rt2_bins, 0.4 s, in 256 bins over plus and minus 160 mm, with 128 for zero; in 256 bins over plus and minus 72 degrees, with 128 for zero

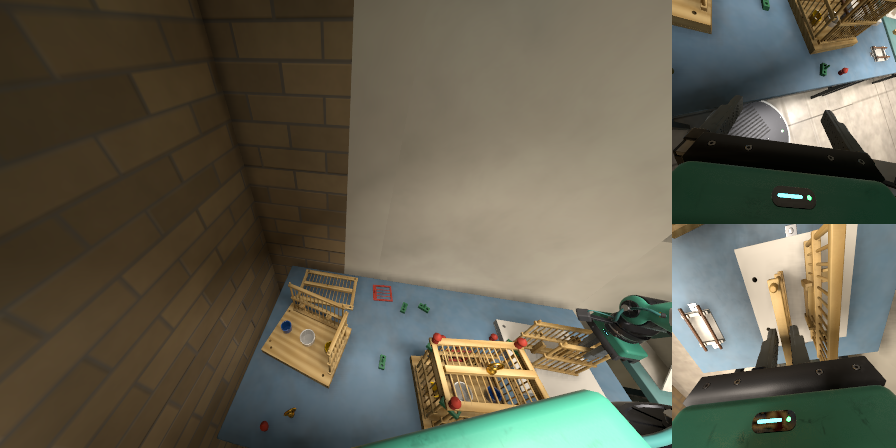R 262 -778 192, -1 1 -100, 93 -36 -1, 17. L 113 15 168, 30 -66 -69, -70 -64 32, 110. Base. Head -10 40. Camera 134 -17 892, 75 -13 -64, -17 -98 0

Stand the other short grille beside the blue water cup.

0 128 128 133 128 128 128 255 128 128 128 128 128 128 0 128 128 128 128 128
